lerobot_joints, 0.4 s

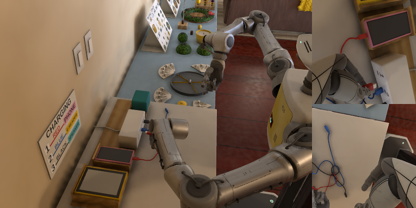R joints 53 96 -44 133 -61 55 -13, 420 -170 1043, 38 88 -29, -27 -20 -94, 17, tips 15 27 134, 16 74 135, 7 47 80, -11 43 72. L joints 73 52 -72 106 -112 52 1, 624 6 900, 43 -85 -31, -13 -40 91, 0, tips 19 -50 133, 16 -70 135, 7 -49 68, -11 -46 60. Torso joints 627. Base. Camera 461 921 1805, 12 -77 -63, -98 -17 2
{"right_j1.pos": 52.8, "right_j2.pos": 95.5, "right_j3.pos": -43.5, "right_j4.pos": 133.2, "right_j5.pos": -61.1, "right_j6.pos": 55.0, "right_j7.pos": -13.1, "right_grip.pos": 16, "right_thumb_x.pos": 14.8, "right_thumb_y.pos": 27.5, "right_thumb_z.pos": 134.2, "right_index_x.pos": 16.2, "right_index_y.pos": 73.8, "right_index_z.pos": 135.4, "right_middle_x.pos": 7.0, "right_middle_y.pos": 46.9, "right_middle_z.pos": 80.0, "right_ring_x.pos": -10.6, "right_ring_y.pos": 43.4, "right_ring_z.pos": 71.8, "left_j1.pos": 73.4, "left_j2.pos": 52.1, "left_j3.pos": -72.0, "left_j4.pos": 106.1, "left_j5.pos": -111.8, "left_j6.pos": 51.6, "left_j7.pos": 1.4, "left_grip.pos": 0, "left_thumb_x.pos": 18.6, "left_thumb_y.pos": -50.3, "left_thumb_z.pos": 133.4, "left_index_x.pos": 16.2, "left_index_y.pos": -70.5, "left_index_z.pos": 135.4, "left_middle_x.pos": 7.0, "left_middle_y.pos": -48.6, "left_middle_z.pos": 67.6, "left_ring_x.pos": -10.8, "left_ring_y.pos": -46.3, "left_ring_z.pos": 60.1, "t1.pos": 627.2, "forward.pos": 0.0, "left.pos": 0.0, "turn_left.pos": 0.0}

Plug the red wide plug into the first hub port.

{"right_j1.pos": 52.6, "right_j2.pos": 95.4, "right_j3.pos": -43.7, "right_j4.pos": 133.3, "right_j5.pos": -61.5, "right_j6.pos": 54.8, "right_j7.pos": -13.1, "right_grip.pos": 16, "right_thumb_x.pos": 14.4, "right_thumb_y.pos": 27.6, "right_thumb_z.pos": 134.2, "right_index_x.pos": 16.2, "right_index_y.pos": 73.7, "right_index_z.pos": 135.1, "right_middle_x.pos": 6.9, "right_middle_y.pos": 47.0, "right_middle_z.pos": 80.3, "right_ring_x.pos": -10.7, "right_ring_y.pos": 43.5, "right_ring_z.pos": 71.7, "left_j1.pos": 66.3, "left_j2.pos": 52.9, "left_j3.pos": -69.9, "left_j4.pos": 104.7, "left_j5.pos": -110.8, "left_j6.pos": 41.3, "left_j7.pos": 6.4, "left_grip.pos": 0, "left_thumb_x.pos": 19.6, "left_thumb_y.pos": -64.0, "left_thumb_z.pos": 127.4, "left_index_x.pos": 18.3, "left_index_y.pos": -56.9, "left_index_z.pos": 131.9, "left_middle_x.pos": 7.0, "left_middle_y.pos": -48.1, "left_middle_z.pos": 68.1, "left_ring_x.pos": -10.8, "left_ring_y.pos": -45.7, "left_ring_z.pos": 60.4, "t1.pos": 629.6, "forward.pos": 0.1, "left.pos": 0.0, "turn_left.pos": 0.0}
